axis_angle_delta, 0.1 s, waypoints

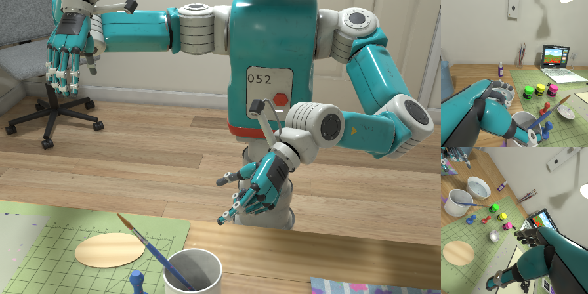R 357 -256 1048, 0 0 -100, 100 0 0, 63, tips 10 -8 81, 14 69 82, 3 70 83, -8 70 80, -19 69 68. L 474 -36 948, 15 -84 -51, -98 -17 0, 46, tips 10 7 80, 10 -70 80, 4 -29 49, -7 -26 43, -14 -26 39. Camera 927 37 1307, -84 -14 -52, -16 99 0

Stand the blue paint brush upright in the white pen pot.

done
